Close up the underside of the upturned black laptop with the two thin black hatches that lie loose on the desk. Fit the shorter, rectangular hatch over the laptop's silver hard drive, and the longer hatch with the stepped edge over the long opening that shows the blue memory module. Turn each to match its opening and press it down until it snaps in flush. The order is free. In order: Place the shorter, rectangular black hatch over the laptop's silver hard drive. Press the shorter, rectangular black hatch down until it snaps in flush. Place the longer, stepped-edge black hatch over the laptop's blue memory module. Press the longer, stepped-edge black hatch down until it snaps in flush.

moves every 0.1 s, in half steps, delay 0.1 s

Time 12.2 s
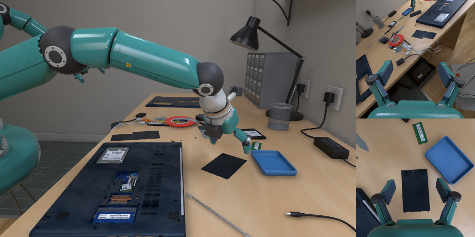C517 R536563388535584542577499436089e445499365 L404527502570546445429532437096e313461500

hold
R497498499
hold
hold
R500506500
R502518499
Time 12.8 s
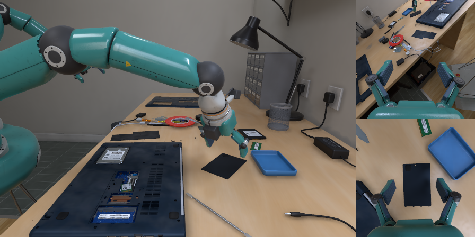C517 R534564387532586541578501438089e445500364 L404527502570546445429532437096e313461500

R504528499
R504530499
R500524500497500499500
R498518501
R500510500500500500500
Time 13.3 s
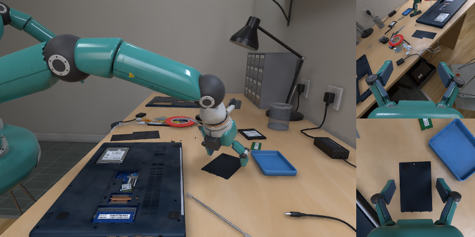C517 R535571387532586540578500438089e446503364 L404527502570546445429532437096e313461500

R500508500
R500504500
R500502500
hold
hold
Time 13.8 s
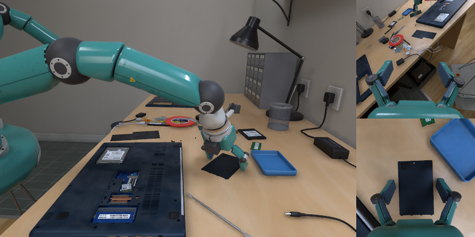C517 R535574387532586540578500438089e447505364 L404527502570546445429532437096e313461500

R499498498500500500490
R500498500500500500490
R500498500500500500490
R500500500500500500490
hold
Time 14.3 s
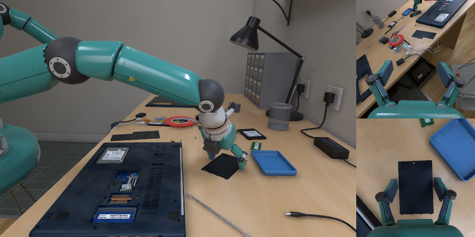C517 R535573387532586540578500438079e447504364 L404527502570546445429532437096e313461500

hold
hold
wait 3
R500494500
R500482500
R500466500
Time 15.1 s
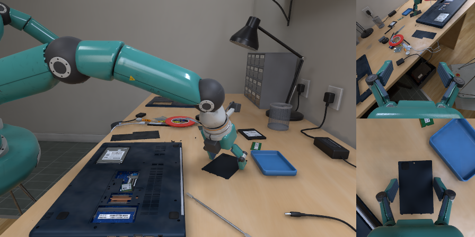C517 R535572387532586540578500438078e447504364 L404527502570546445429532437096e313461500

R496456499
R485448501500494500500
R470444504498486501500
R441452508498476501500
R414468513500470500500
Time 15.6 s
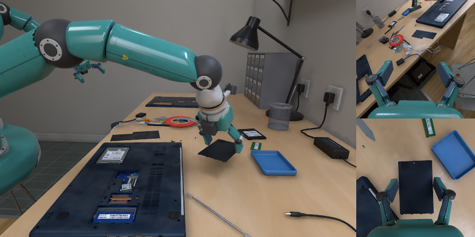C517 R530560388529586541583499444078e444496364 L404527502570546445429532437096e313461500

R401484514502468499500
R398494512502470499500
R400498510503472501500
R400500510503474501500
R398500511502476499500
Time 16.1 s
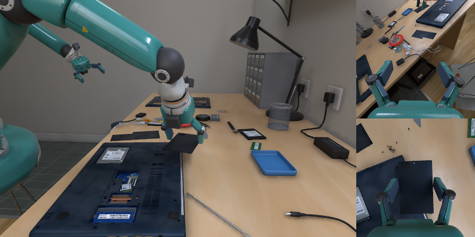C517 R500557392516585549596499471078e428473358 L404527502570546445429532437096e313461500

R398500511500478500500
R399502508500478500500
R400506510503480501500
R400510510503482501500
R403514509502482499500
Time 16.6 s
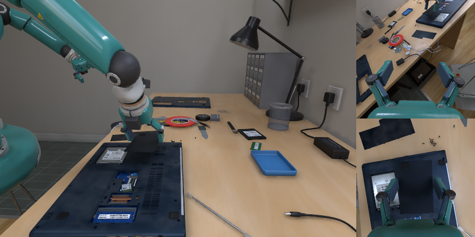C517 R472559395507585553599498490078e414462356 L404527502570546445429532437096e313461500

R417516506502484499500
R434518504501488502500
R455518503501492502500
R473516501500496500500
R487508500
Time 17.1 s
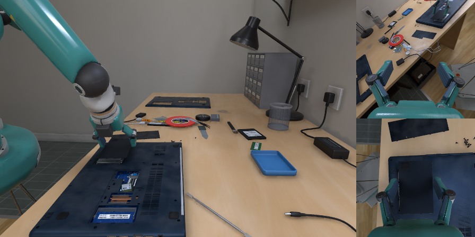C517 R457564396503584554600497499077e409460355 L404527502570546445429532437096e313461500

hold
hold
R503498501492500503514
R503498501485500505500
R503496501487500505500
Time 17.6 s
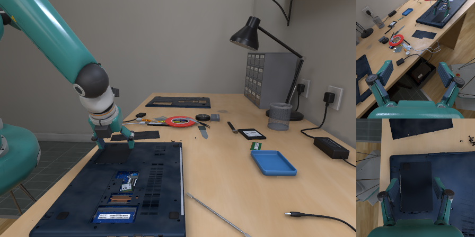C517 R456565396501586550600499499075e410460355 L404527502570546445429532437096e313461500

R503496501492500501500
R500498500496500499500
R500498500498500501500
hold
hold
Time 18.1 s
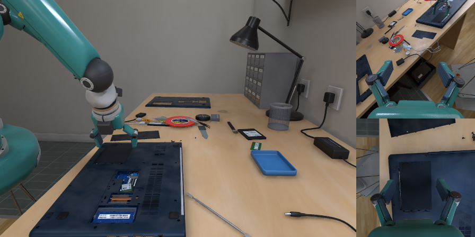C517 R456565396500589545600500499089e410459357 L404527502570546445429532437096e313461500

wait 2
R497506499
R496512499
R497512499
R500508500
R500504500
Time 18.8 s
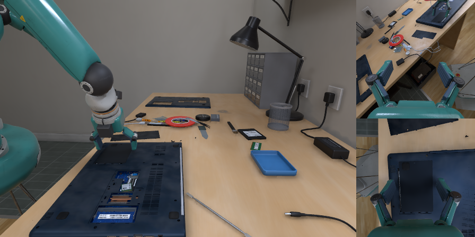C517 R456567396500589545600500499089e411460357 L404527502570546445429532437096e313461500

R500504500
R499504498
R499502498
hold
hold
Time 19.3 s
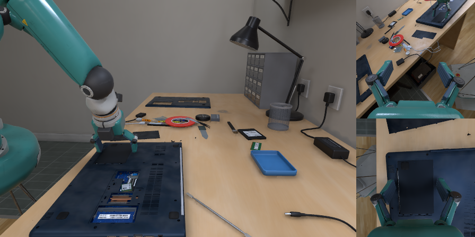C517 R456568396500589545600500499089e412461357 L404527502570546445429532437096e313461500

R498498501500500500486
hold
hold
R499498498
R500502500
hold
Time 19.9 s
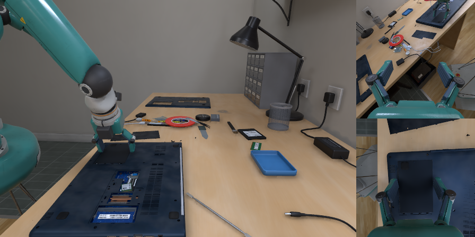C517 R456568396500589545600500500078e412460357 L404527502570546445429532437096e313461500

hold
R500494500
R497480499
R497460499
R498448501
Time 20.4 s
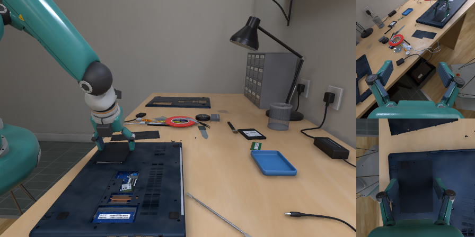C517 R456564396500589545600500499078e408459357 L404527502570546445429532437096e313461500

R500448500502498499500
R498460501506498498500
R497500499505498496500
R497538497503500497500
R499544498
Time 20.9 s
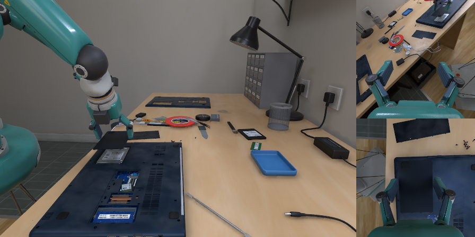C517 R455560396502588548600498500078e406457356 L404527502570546445429532437096e313461500

R499532498502500499500
R497514499
hold
hold
R501502496
R500508494
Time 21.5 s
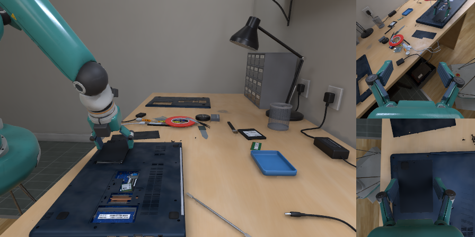C517 R455565396502587549600498500078e409459356 L404527502570546445429532437096e313461500

R501510496
R499508498498502501500
hold
R497500499500500500500
R497500497
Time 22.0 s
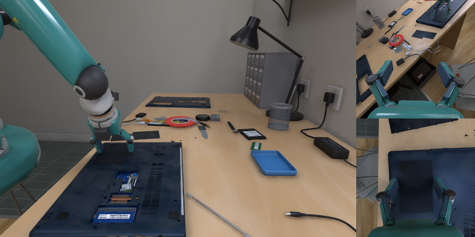C517 R455567395502588548600498499078e410460356 L404527502570546445429532437096e313461500

R496500495
R495498493
R494500494
R494500494499500503500
R495500493499500504500
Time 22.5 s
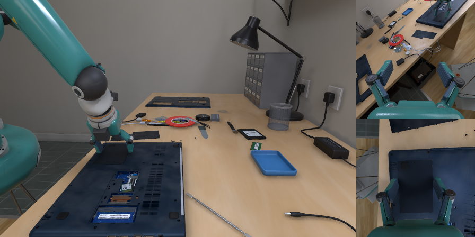C517 R455567395502588548600498500078e410460356 L404527503570546445429532437096e313461500

R498500494
R499500496
hold
hold
R499498498500500500500
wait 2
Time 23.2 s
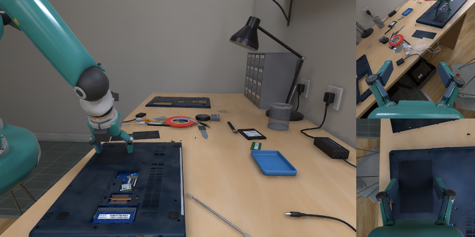C517 R455568395500587549600500500078e411460355 L404527502570546445429532437096e313461500

hold
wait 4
R500498500500500500508
hold
hold
hold
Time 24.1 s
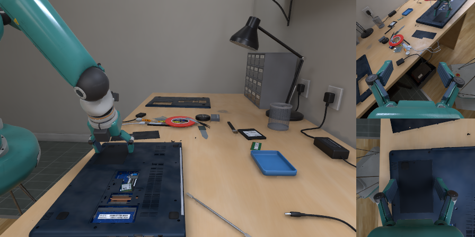C517 R455568395500587549600500500086e411460356 L404527502570546445429532437096e313461500

R499494498
R499484498
R500476500498500501500
R498484501
hold
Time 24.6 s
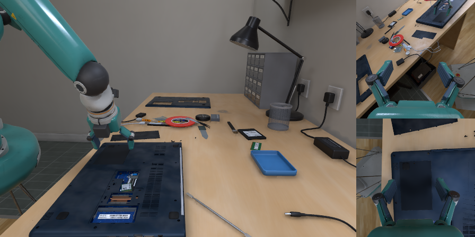C517 R455564395500588548600500500086e409459356 L404527502570546445429532437096e313461500

hold
hold
R501496496500500500460
R501498491500500500460
R502500493500500500460
R499502498500500500460
